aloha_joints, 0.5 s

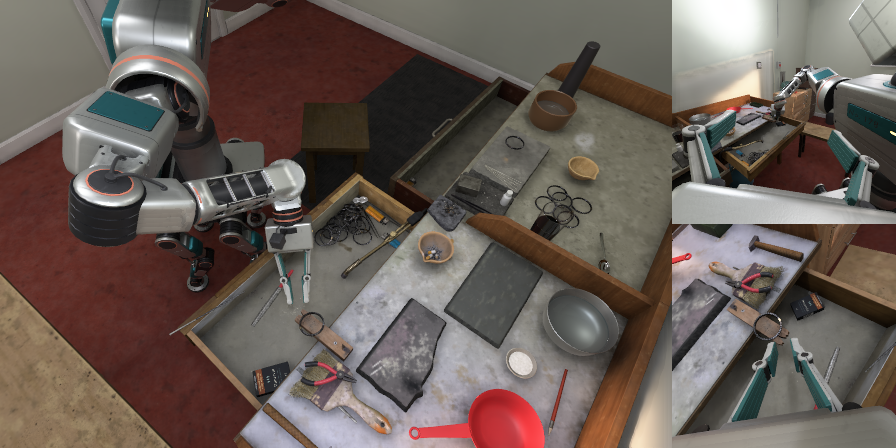R joints 23 107 -35 135 -156 104 106, 356 -640 150, 3 -60 -80, -100 1 -4, 24. L joints 64 39 -24 117 -72 76 -67, 443 71 487, -21 -97 -7, -96 22 -19, 144. Torso joints 194. Camera 396 -1033 1007, 6 56 -83, 99 -10 1
[1.109, 0.678, -0.426, 2.049, -1.250, 1.333, -1.167, 1.00, 0.394, 1.871, -0.609, 2.348, -2.718, 1.821, 1.847, 0.16, 0.194]

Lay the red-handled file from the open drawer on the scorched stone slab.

[1.112, 0.677, -0.425, 2.049, -1.249, 1.333, -1.166, 1.00, -0.088, 1.694, -0.078, 2.297, -2.782, 2.186, 1.955, 0.15, 0.193]
